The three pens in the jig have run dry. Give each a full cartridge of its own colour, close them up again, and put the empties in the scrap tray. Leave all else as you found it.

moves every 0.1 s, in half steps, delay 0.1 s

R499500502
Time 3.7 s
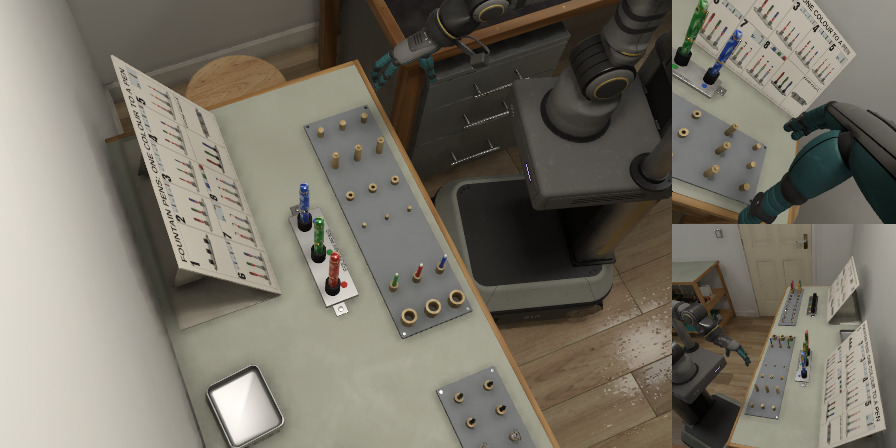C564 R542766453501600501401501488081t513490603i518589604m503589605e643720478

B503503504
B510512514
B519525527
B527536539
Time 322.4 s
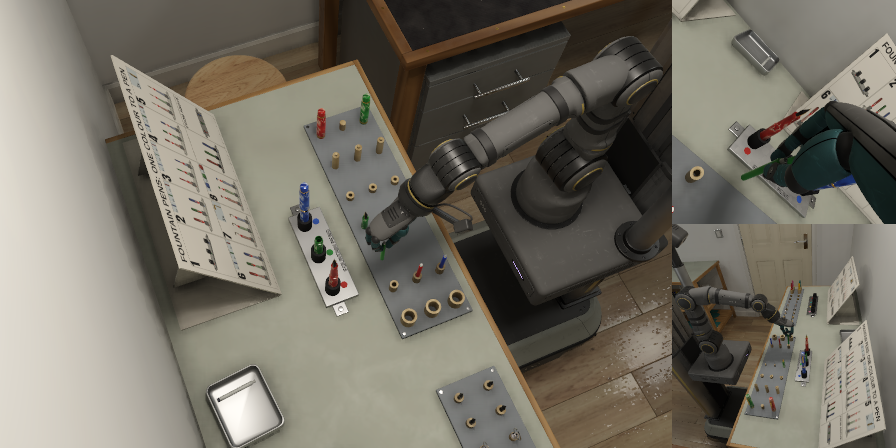C564 R532788383501600501408501461000t513530604i514546605m505537557e623732433

R442468541
R433474534
R429476526
R427478520
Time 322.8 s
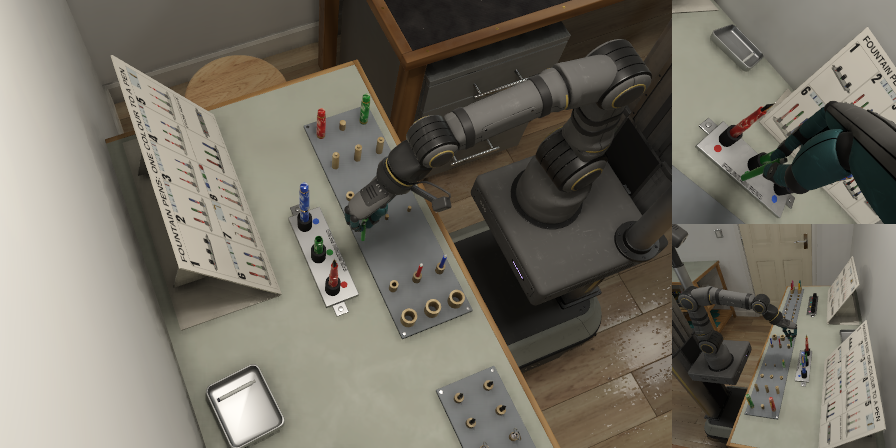C564 R522783390501600501408501461000t513530604i514546605m505537557e618732432

R427484513
R427494505
R434502498
R443508495
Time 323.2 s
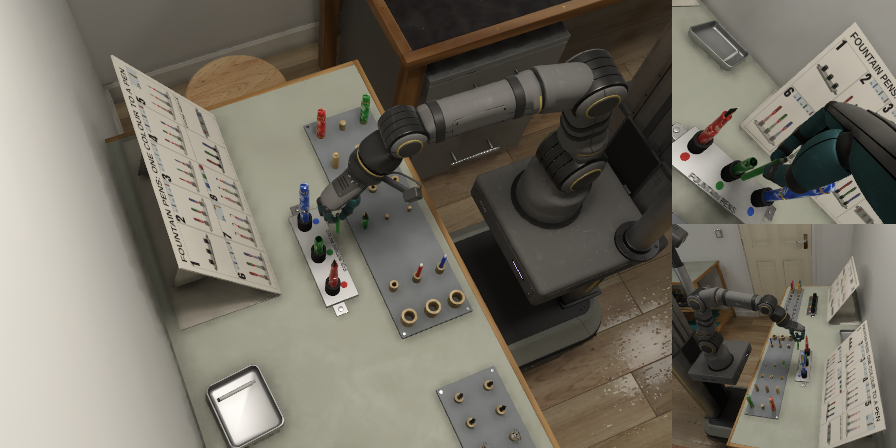C564 R511781392501600501408502461000t513530604i514546605m505537557e609733428

R458510493
R473512494
R485510495
hold
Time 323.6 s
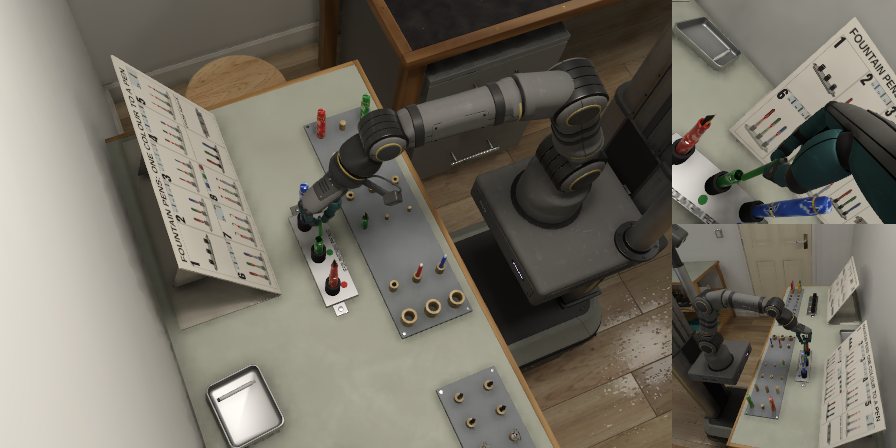C564 R505782391501600501408501461000t513530604i514546605m505537557e602735426

hold
hold
R500500500
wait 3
R501500498
R501502498
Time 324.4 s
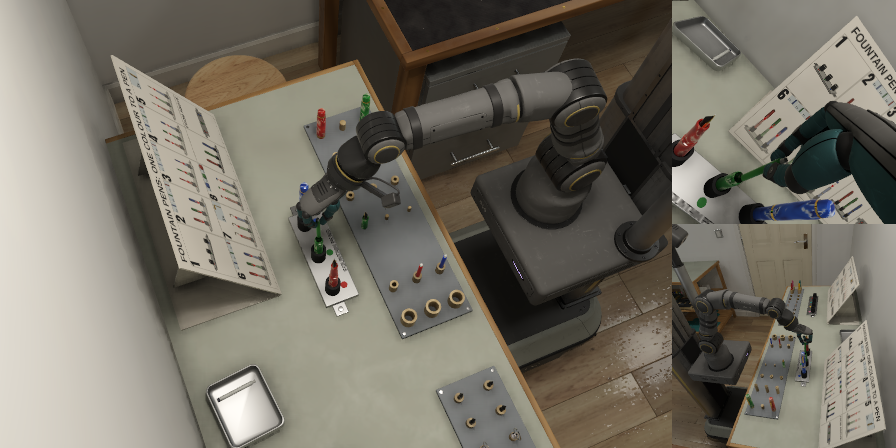C564 R504783390501600501408501461000t513530604i514546605m505537557e602735425

R501504496
R501506496
R501506496
R501508498
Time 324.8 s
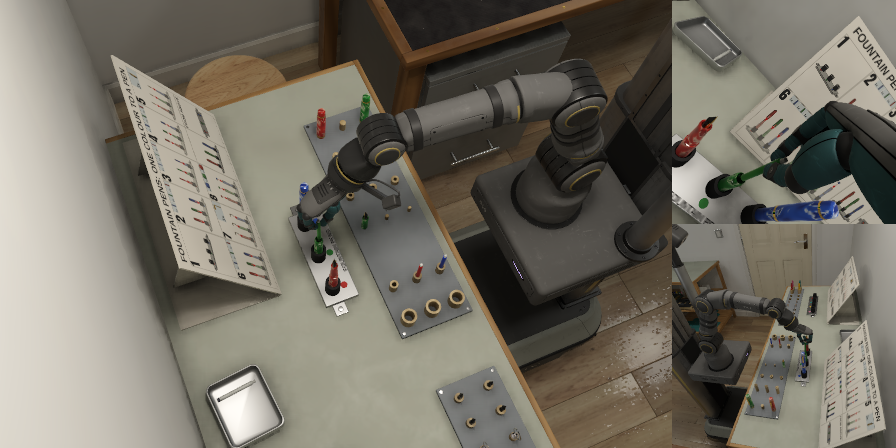C564 R504784390501600501408501461000t513530604i514546605m505537557e602735425

R500508500
R499510502
R498512499
R498514499
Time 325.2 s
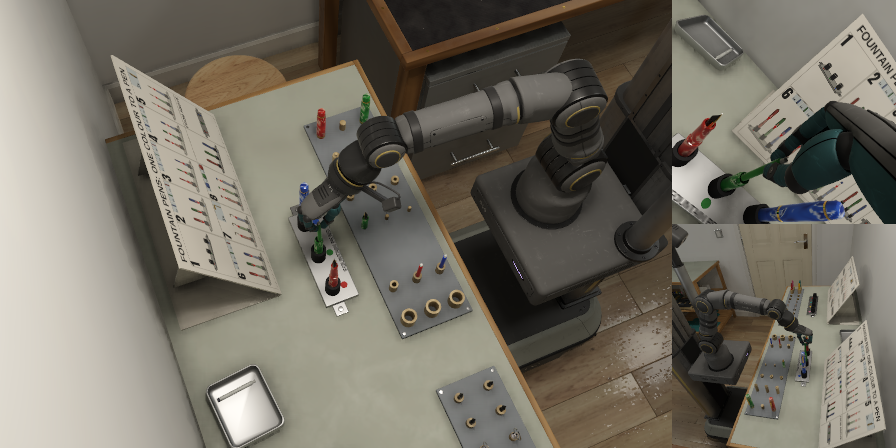C564 R505785389501600501408501461000t513530604i514546605m505537557e602735425

R498516499
R498514499
R498510499
hold
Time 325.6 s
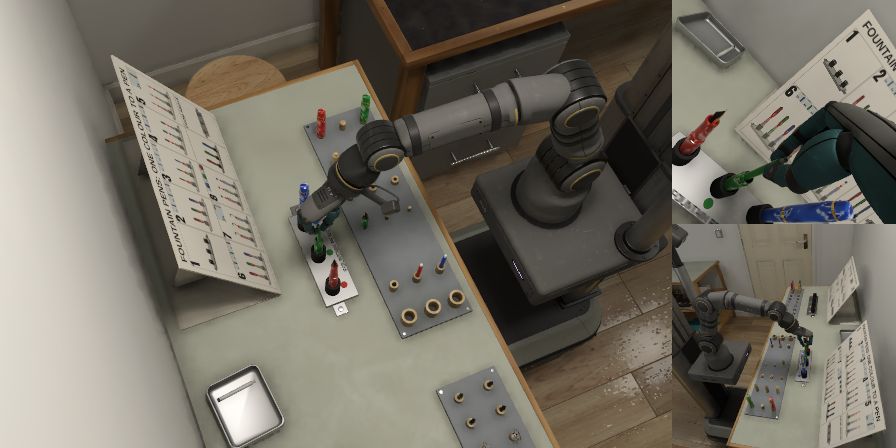C564 R504787389501600501408501461000t513530604i514546605m505537557e602736425

hold
hold
R501504504
R500510506
R502516507
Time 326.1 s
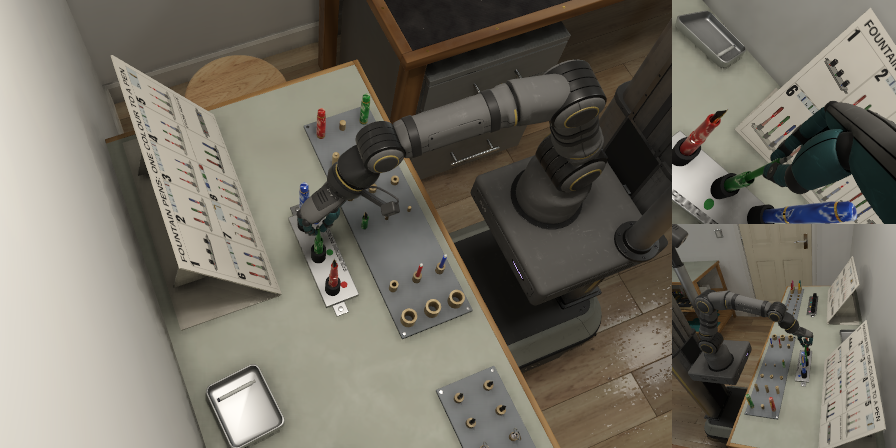C564 R504788389501600501408501461000t513530604i514546605m505537557e601736425

R501520504
R501524502
R499526502
R498528501
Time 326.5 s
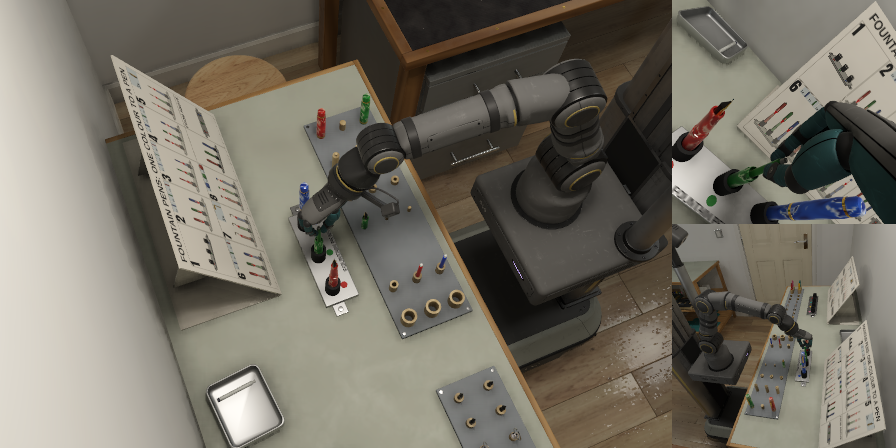C564 R505791390501600501408501461000t513530604i514546605m505537557e602736425

R496526501
R498524501
R499520502
R499514502
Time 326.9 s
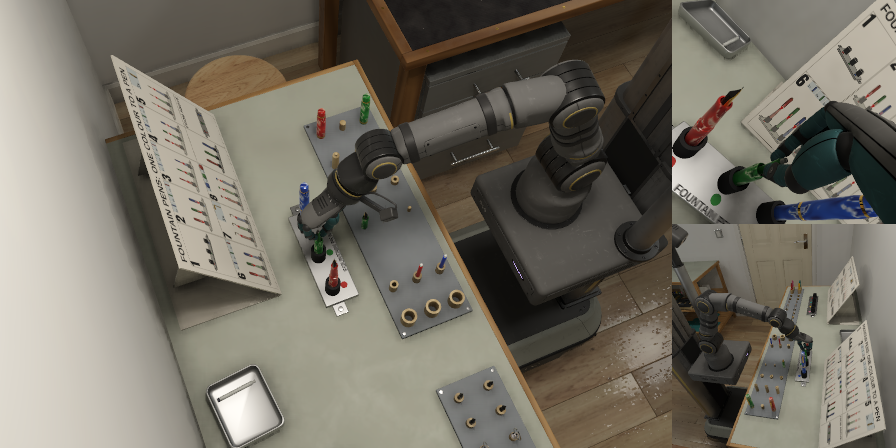C564 R504795390501600501408501461000t513530604i514546605m505537557e601736425

R499510502
hold
hold
hold
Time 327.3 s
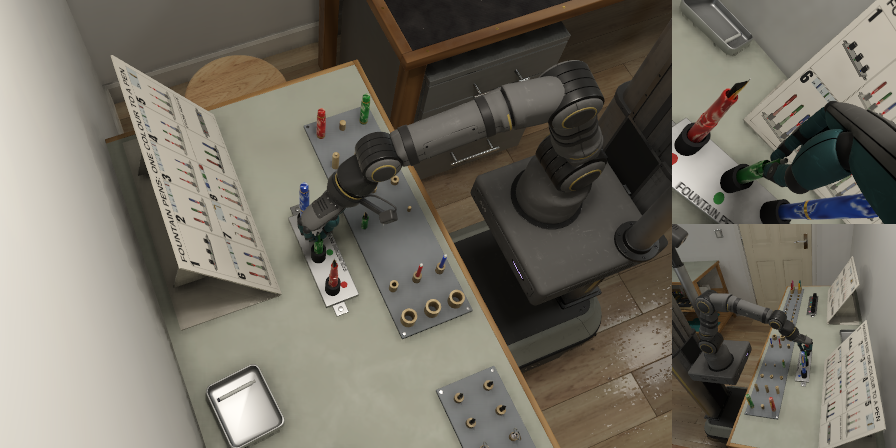C564 R504797390501600501408501461000t513530604i514546605m505537557e601736425

hold
Rt500502500i500498500
Rt499500500i500499500
Rt500499500i500501500
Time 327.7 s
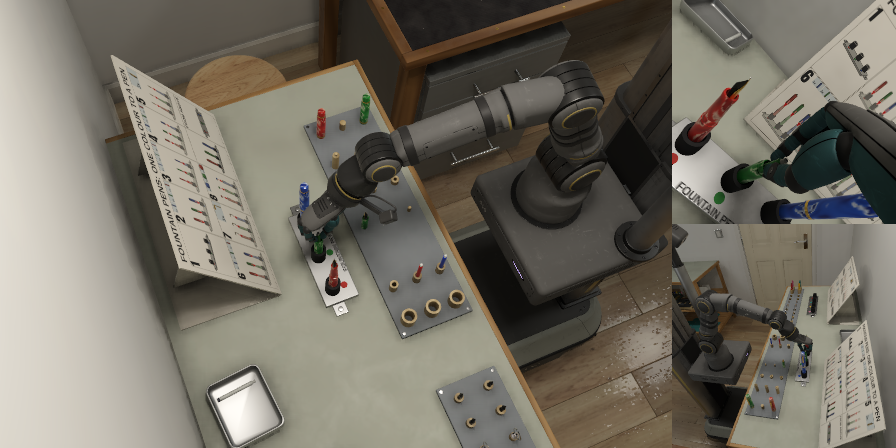C564 R505797390501600501408501461000t513530604i513547606m505537557e601736425

Rt500498500i500502500
Rt501498500i500503500
Rt500497500i499503500
Rt500492500i499509500m500500502
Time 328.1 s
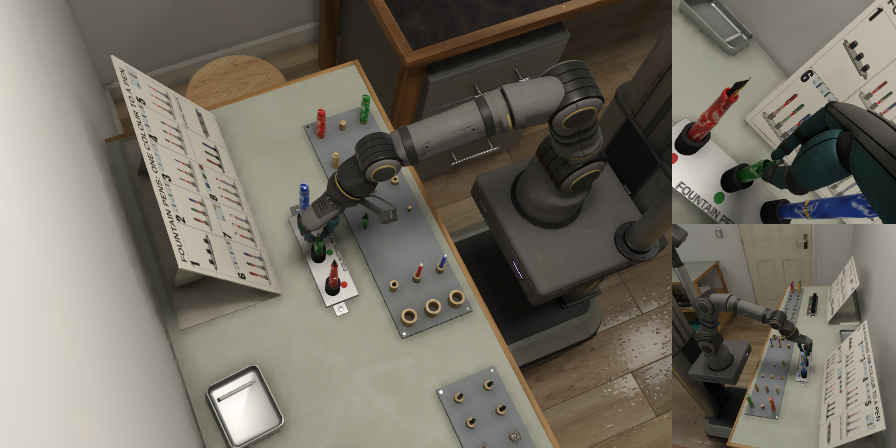C564 R504797390501600501408501461002t513528604i514549606m505537557e601736425

Rt500494500m500499503
Ri500507500m500499503
Rm500500502
Rt500499500m500500502
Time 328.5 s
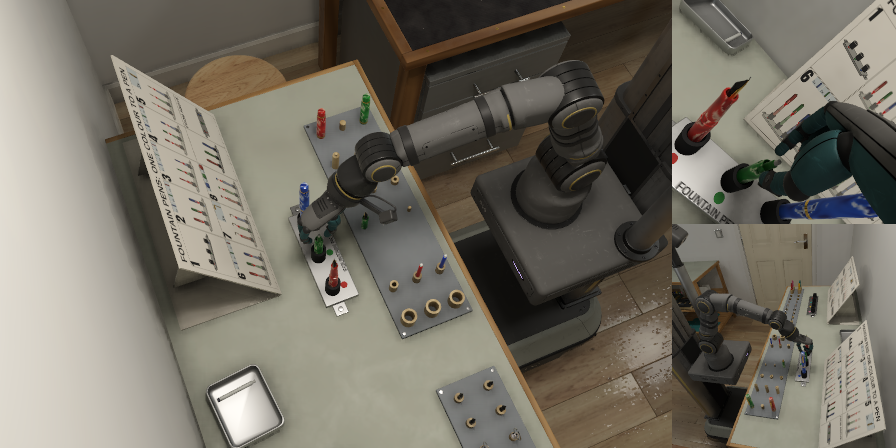C564 R504797390501600501408501461012t513522604i513557606m505536560e601736425

hold
Rm500500501
hold
R500496500
R500488500
R500480500
R500472500
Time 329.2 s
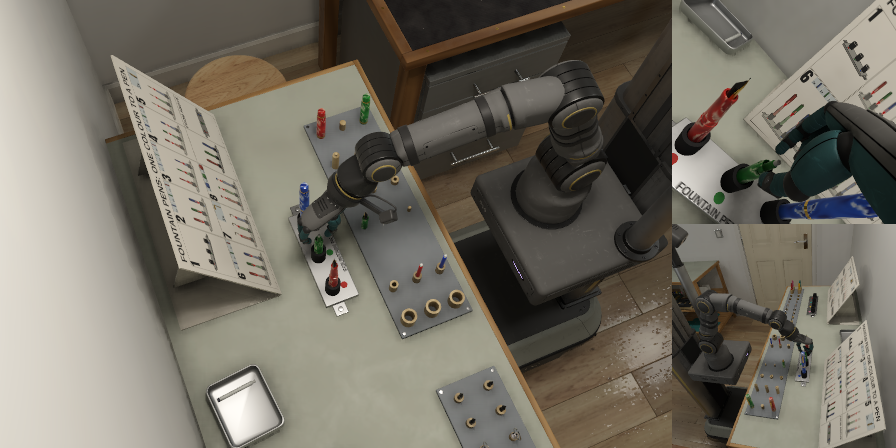C564 R505797390501600501408501461013t513521604i513558606m506536562e601736425

R500468500
R498464499
R498470499
hold
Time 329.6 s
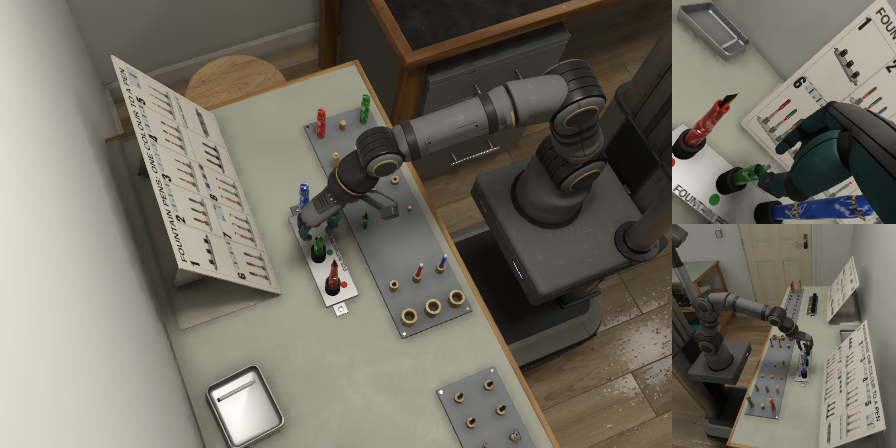C564 R505792390501600501408501461014t513521604i513558606m506536562e601736425

hold
hold
hold
hold
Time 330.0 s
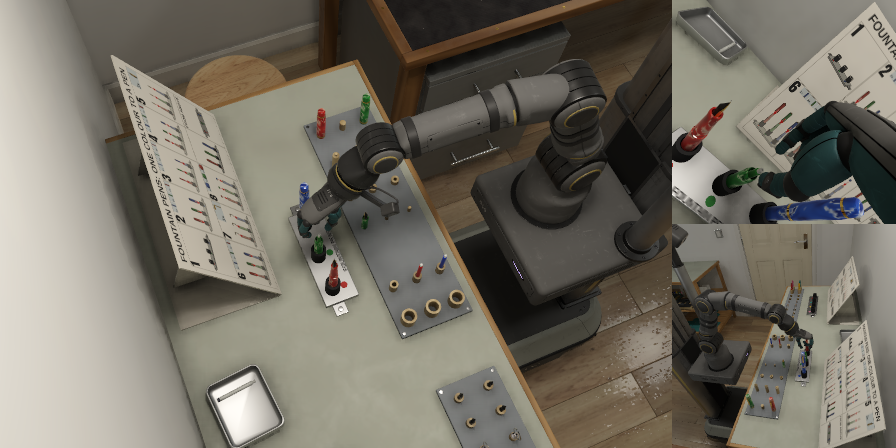C564 R504790390501600501408501461014t513521604i513558606m506536562e602736425

Rt500499500i500502500m500501501
Rt500492501i500509501m499501510
Rt500482501i502520501m498512529
Rt500474499i502524499m497531539
Rt500476498i502521497m498548531
Ri503512498m500538514
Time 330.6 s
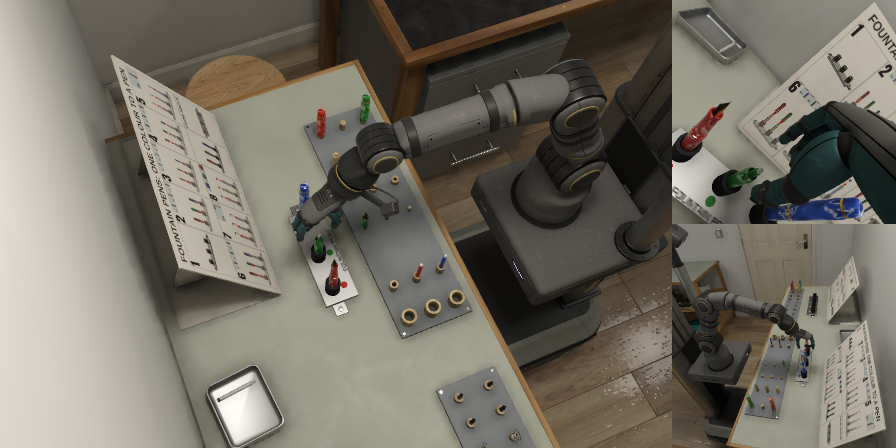C564 R504790390501600501408501461044t513505606i514577607m504547591e602736425

Rm501524502
Rm501511499
hold
hold
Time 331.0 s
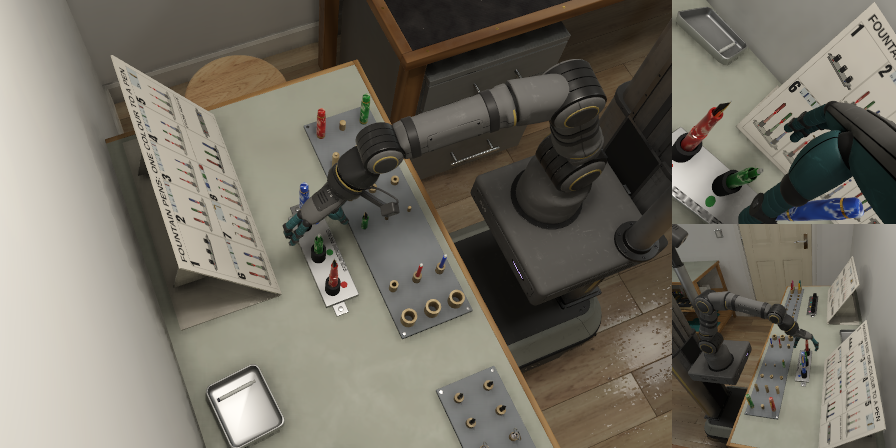C564 R504790390501600501408501461081t513490603i517589604m503587605e602736425

R508498509t500507501i501495501m500497500
R520498517t500512501i500489501m500491500
R539496529t500515501i500486501m500487500
R555496538t500512500i500488500m500488500
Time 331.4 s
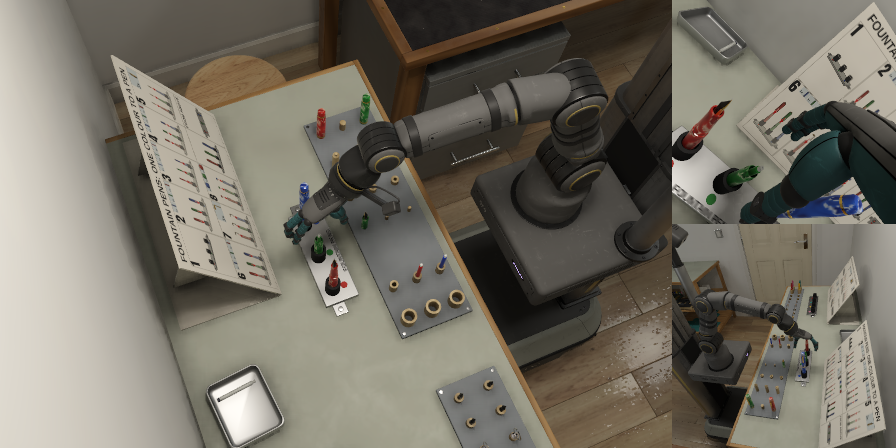C564 R505790391501600501408501461076t513496604i518583605m504586605e603735426

R562498542t500512500i500489500m500488500
R562502544t500513500i500489500m500488500
R557516545t500506500i500490500m500488500
R556528544t500504500i500495500m500495500
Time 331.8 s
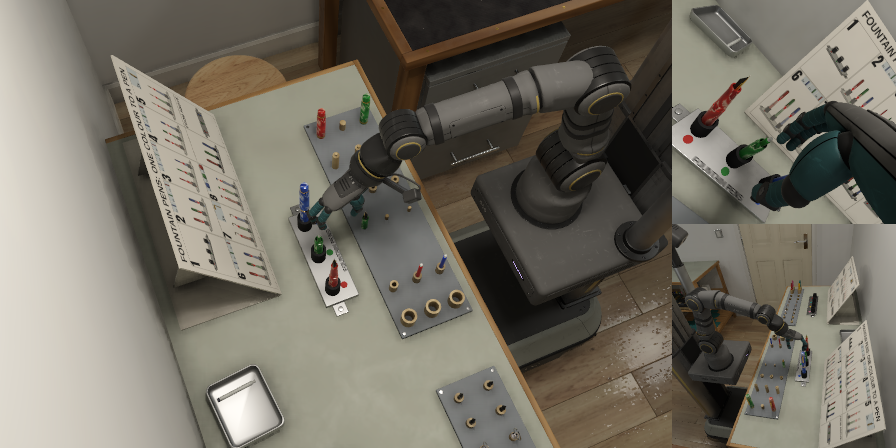C564 R514789397500600501408501461044t513512605i517567606m504570605e612733430

R554540544t500503500i500496500m500495500
R550546540t500503500
R538554533t500501500i500497500m500499500
R527562523t500506499i500495499m500498500
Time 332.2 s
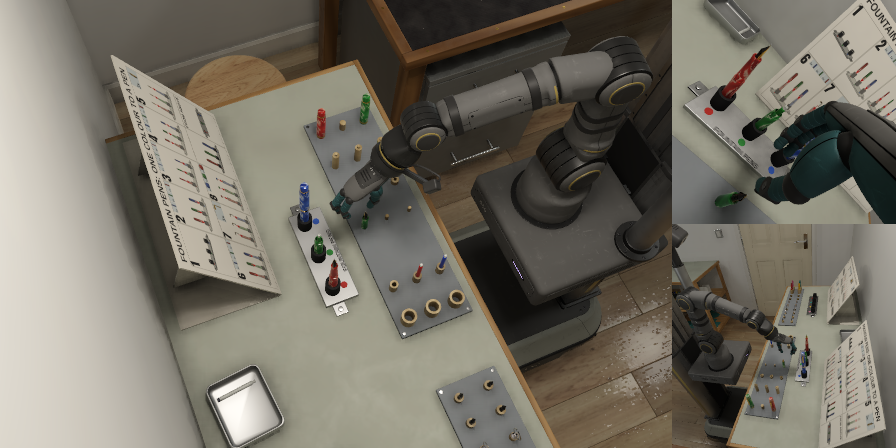C564 R523795403500600501408501461032t513516605i517561606m504562605e620732434

R515570513t500501500i500501500m500499500
R511574505i500502500
R506568502
R504556501
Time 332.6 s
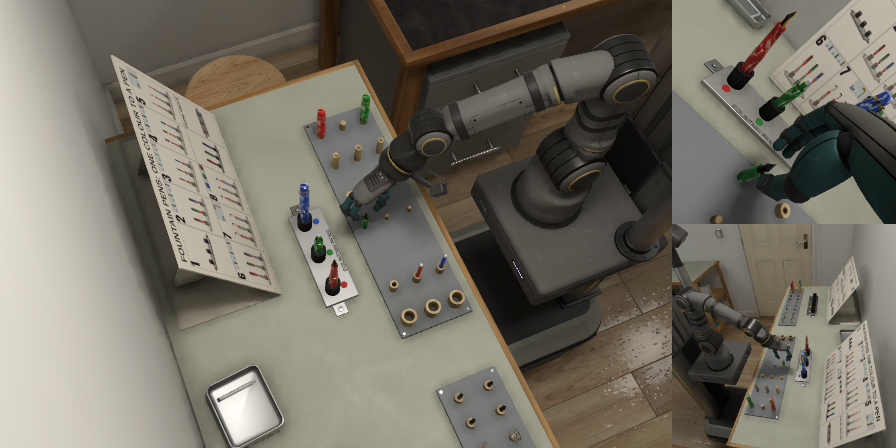C564 R527805406500600501408501461029t513519604i517560605m504561605e621732434

R502542501
R500530500
R500518500
R500510500
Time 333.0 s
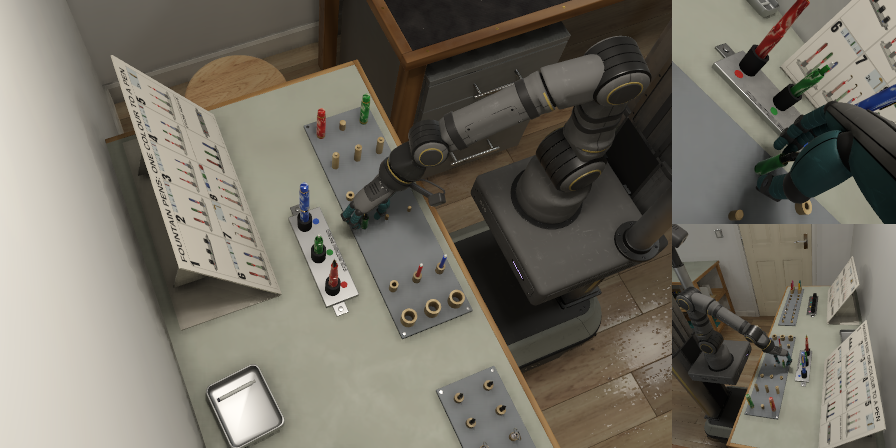C564 R527813406501600501408501461030t513518605i517561605m504561605e619732434

hold
hold
hold
R496500501t500503500i500497500m500498500
Rt500505500i500495500m500495500
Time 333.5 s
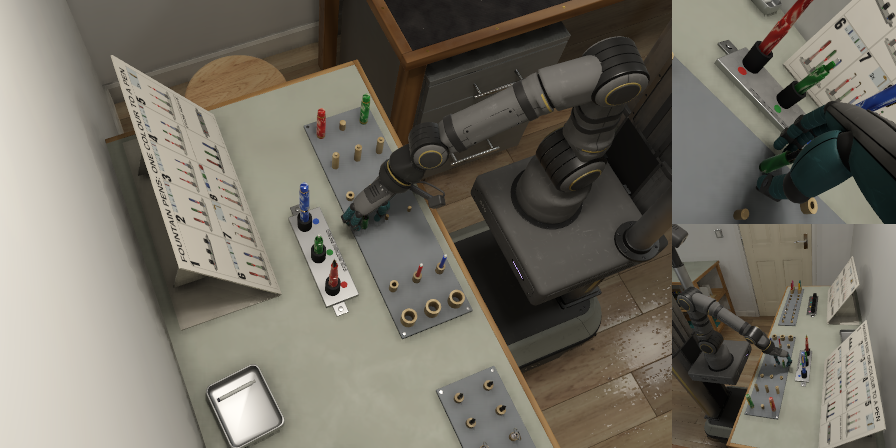C564 R528814406501600501408501461030t513518605i517561605m504561605e618732433

Rt500505500i500495500
R496498501t500505500i500494500m500495500
Rt500504500i500494500m500495500
Rt500504500i500494500m500495500
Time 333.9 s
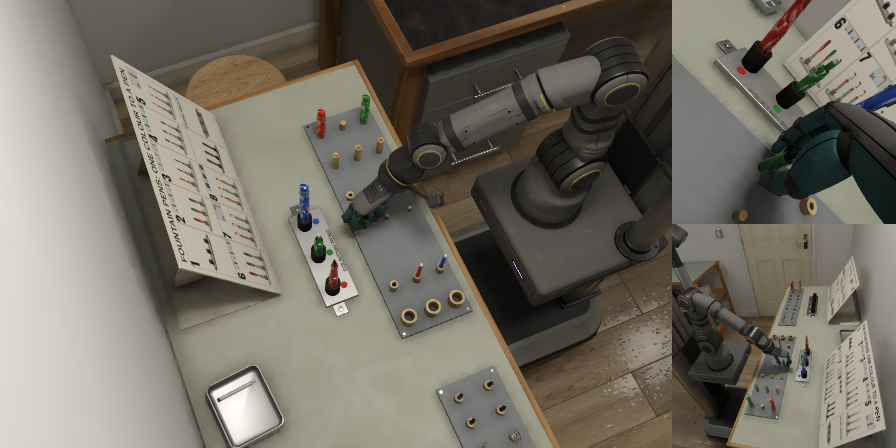C564 R527814406501600501408501461019t513523605i517555605m504555605e618732433

R500500500t500505500i500494500m500495500
Rt500505500i500494500m500495500
Rt500505500i500494500m500495500
Rt500500499i500499499m500495500
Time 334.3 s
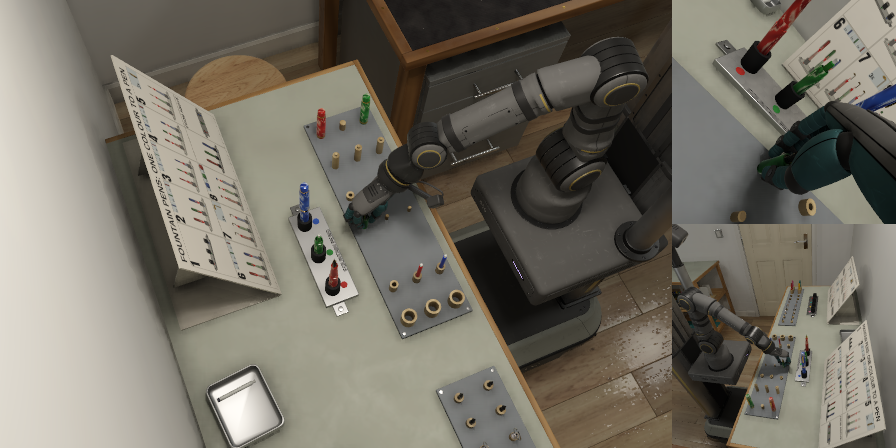C564 R527814406501600501408501461008t513528605i518549606m504549605e618732433

R498498501t500503499i500496498m500499499
R499494502t500508498i500493498m500499499
R499488502t501512496i499491497m500498498
R499482502t501509497i499494498
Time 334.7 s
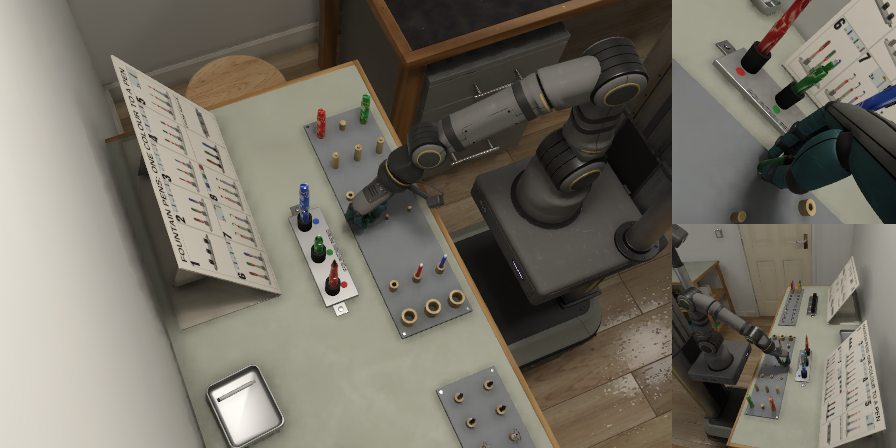C564 R527814406501600501408501461006t513529605i518547606m504548605e618732433

R500478500i499494498
R500476500500498500500
R500472500500492500500
R498468499500484500500t501509498
